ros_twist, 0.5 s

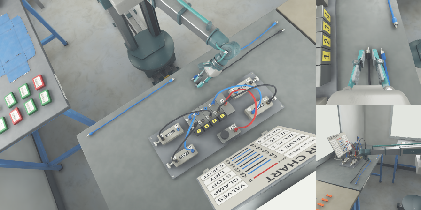R 770 7 27, -7 -68 -73, -99 10 0, 21. Base. Camera 1158 -244 1066, -36 1 -93, 51 84 -19

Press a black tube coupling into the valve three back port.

twist: {linear: {x: 0.001, y: -0.003, z: -0.008}, angular: {x: -0.01, y: 0.02, z: 0.00}}
gripper: {position: 0.000}
cmd_vel: {linear: {x: 0.000, y: 0.000}, angular: {z: 0.000}}
